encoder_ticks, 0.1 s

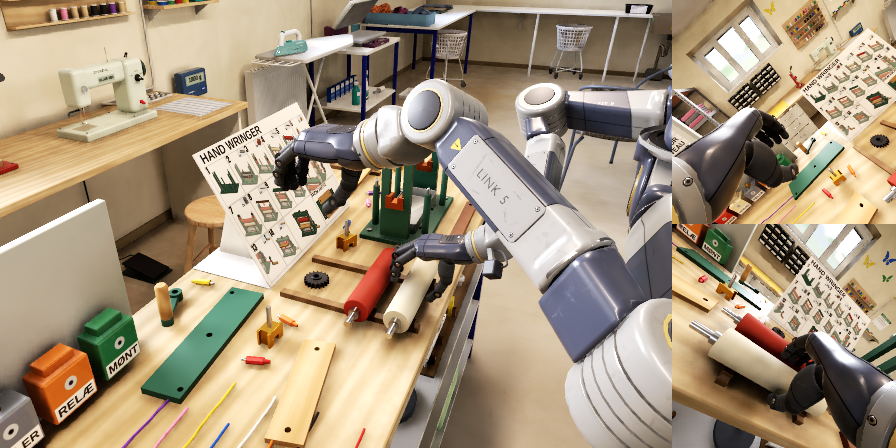R joints -6 79 -117 95 15 -79 112, 457 121 45, 36 9 -93, 89 24 38, 59, tips 15 10 124, 21 84 125, 4 84 125, -12 85 122, -28 87 110. L joints 92 88 -68 116 70 -54 29, 490 358 312, 43 0 -90, -90 0 -43, 42, tips 15 -18 124, 21 -75 125, 4 -75 125, -13 -76 122, -27 -78 109. Torso joints 606. Base. Camera 61 836 600, 56 -68 -47, -77 -63 0
1983,2949,719,3125,2213,1155,3324,59,15,10,124,21,84,125,4,84,125,-12,85,122,-28,87,110,3097,3049,1277,3372,2848,1431,2383,42,15,-18,124,21,-75,125,4,-75,125,-13,-76,122,-27,-78,109,606,0,0,2048

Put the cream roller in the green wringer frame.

1978,2938,709,3112,2203,1160,3334,60,15,10,124,21,84,125,4,84,125,-12,85,122,-28,87,110,3097,3050,1277,3372,2848,1431,2383,42,15,-18,124,21,-75,125,4,-75,126,-13,-75,122,-27,-77,109,605,0,0,2048
